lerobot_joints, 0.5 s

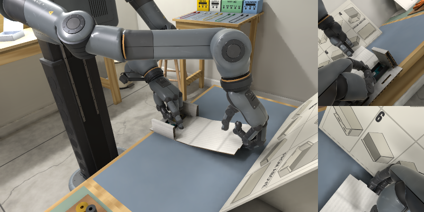R joints 67 4 -44 37 41 -74 35, 701 -9 43, -36 -2 -93, 93 6 -36, 45, tips 17 17 124, 26 78 125, 6 78 125, -13 40 67. L joints 19 31 -66 112 -18 -69 72, 483 -9 -4, 23 -5 -97, -96 16 -24, 0, tips 35 -77 95, 30 -110 121, 6 -40 64, -13 -37 60. Torso joints 690. Base. Camera 884 -459 418, -60 61 -52, 74 66 -8
{"right_j1.pos": 67.0, "right_j2.pos": 4.5, "right_j3.pos": -44.0, "right_j4.pos": 37.4, "right_j5.pos": 40.6, "right_j6.pos": -74.3, "right_j7.pos": 34.7, "right_grip.pos": 46, "right_thumb_x.pos": 17.0, "right_thumb_y.pos": 16.6, "right_thumb_z.pos": 123.8, "right_index_x.pos": 26.3, "right_index_y.pos": 77.6, "right_index_z.pos": 124.7, "right_middle_x.pos": 5.6, "right_middle_y.pos": 77.8, "right_middle_z.pos": 124.6, "right_ring_x.pos": -13.1, "right_ring_y.pos": 40.3, "right_ring_z.pos": 67.0, "left_j1.pos": 19.4, "left_j2.pos": 30.6, "left_j3.pos": -65.8, "left_j4.pos": 111.7, "left_j5.pos": -17.6, "left_j6.pos": -68.8, "left_j7.pos": 72.0, "left_grip.pos": 0, "left_thumb_x.pos": 34.9, "left_thumb_y.pos": -77.2, "left_thumb_z.pos": 94.7, "left_index_x.pos": 29.5, "left_index_y.pos": -110.0, "left_index_z.pos": 120.7, "left_middle_x.pos": 5.6, "left_middle_y.pos": -40.4, "left_middle_z.pos": 64.5, "left_ring_x.pos": -13.0, "left_ring_y.pos": -37.4, "left_ring_z.pos": 59.6, "t1.pos": 690.4, "forward.pos": 0.0, "left.pos": 0.0, "turn_left.pos": 0.0}

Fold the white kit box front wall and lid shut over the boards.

{"right_j1.pos": 69.3, "right_j2.pos": 5.5, "right_j3.pos": -41.5, "right_j4.pos": 39.2, "right_j5.pos": 42.8, "right_j6.pos": -81.9, "right_j7.pos": 33.7, "right_grip.pos": 35, "right_thumb_x.pos": 17.0, "right_thumb_y.pos": 21.9, "right_thumb_z.pos": 123.4, "right_index_x.pos": 26.3, "right_index_y.pos": 73.9, "right_index_z.pos": 124.2, "right_middle_x.pos": 5.6, "right_middle_y.pos": 73.9, "right_middle_z.pos": 124.2, "right_ring_x.pos": -13.1, "right_ring_y.pos": 40.3, "right_ring_z.pos": 64.0, "left_j1.pos": 19.7, "left_j2.pos": 30.3, "left_j3.pos": -65.7, "left_j4.pos": 111.1, "left_j5.pos": -15.8, "left_j6.pos": -69.4, "left_j7.pos": 71.1, "left_grip.pos": 0, "left_thumb_x.pos": 34.9, "left_thumb_y.pos": -77.3, "left_thumb_z.pos": 94.7, "left_index_x.pos": 28.5, "left_index_y.pos": -101.9, "left_index_z.pos": 124.1, "left_middle_x.pos": 5.6, "left_middle_y.pos": -39.8, "left_middle_z.pos": 64.9, "left_ring_x.pos": -13.2, "left_ring_y.pos": -37.2, "left_ring_z.pos": 60.3, "t1.pos": 690.1, "forward.pos": 0.0, "left.pos": 0.0, "turn_left.pos": 0.0}
